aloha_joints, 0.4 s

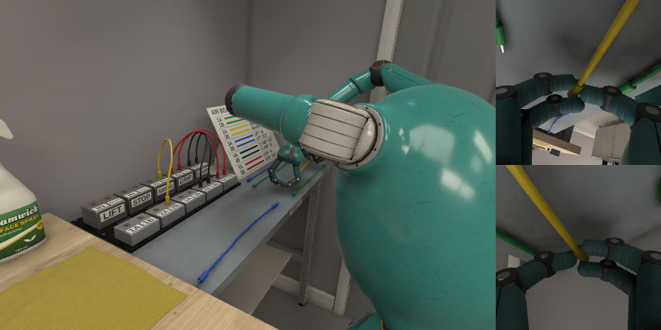R joints 124 49 -123 98 -97 69 -106, 558 -249 878, 26 -45 -86, 96 6 26, 2, tips 0 -10 129, 12 11 131, -12 6 128. L joints 110 30 -93 94 -77 100 -44, 392 74 878, -19 47 -86, -65 -72 -25, 0, tips 0 10 130, 12 -11 132, -12 -1 127. Torso joints 442. Base. Camera -297 652 1262, 80 -51 -33, -53 -85 3
[1.926, 0.525, -1.626, 1.636, -1.341, 1.743, -0.767, 0.00, 0.000, 0.010, 0.130, 0.012, -0.011, 0.132, -0.012, -0.001, 0.127, 2.167, 0.856, -2.153, 1.705, -1.695, 1.208, -1.853, 0.02, 0.000, -0.010, 0.129, 0.012, 0.011, 0.131, -0.012, 0.006, 0.128, 0.442, 0.000, 0.000, 0.000]

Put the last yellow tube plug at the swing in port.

[1.925, 0.525, -1.626, 1.635, -1.341, 1.743, -0.767, 0.00, 0.000, -0.001, 0.123, 0.012, 0.005, 0.122, -0.012, 0.001, 0.126, 2.209, 0.870, -2.136, 1.718, -1.659, 1.251, -1.872, 0.00, 0.000, 0.001, 0.122, 0.012, -0.003, 0.123, -0.012, 0.004, 0.129, 0.442, 0.000, 0.000, 0.000]
